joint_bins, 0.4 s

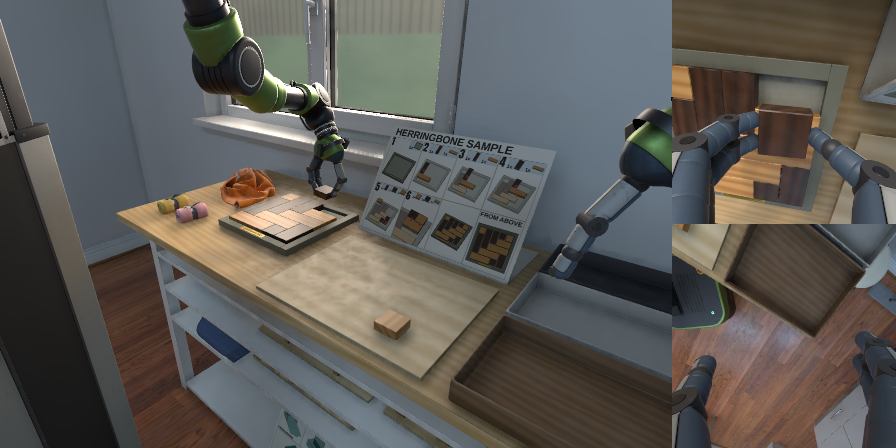R joints -13 60 16 9 -114 14, 659 -69 1062, 0 0 -100, 100 0 0, 126, tips 0 -75 146, 12 74 147, -12 74 147. L joints 69 18 61 32 -90 70, 287 642 885, -10 7 -99, 78 -61 -12, 43, tips 0 30 145, 12 -30 147, -12 -30 146. Torso joints 824. Base. Camera 384 -430 1269, -6 91 -42, 100 6 -1

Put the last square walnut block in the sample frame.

128 128 128 128 128 128 255 128 128 128 128 128 128 128 128 128 131 139 112 127 131 122 56 128 128 128 128 128 128 128 128 128 128 128 128 128
